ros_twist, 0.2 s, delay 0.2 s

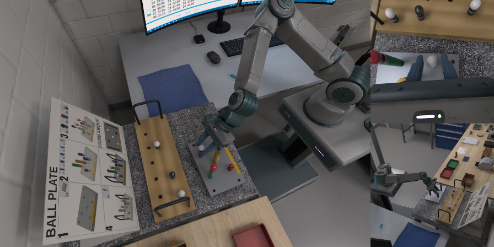R 626 -37 989, 60 5 -80, 8 -100 -1, 34. Camera 793 221 1643, -20 -49 -85, -92 40 -2

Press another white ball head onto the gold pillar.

twist: {linear: {x: 0.059, y: -0.047, z: 0.114}, angular: {x: -0.03, y: 0.03, z: -0.09}}
gripper: {position: 0.038}
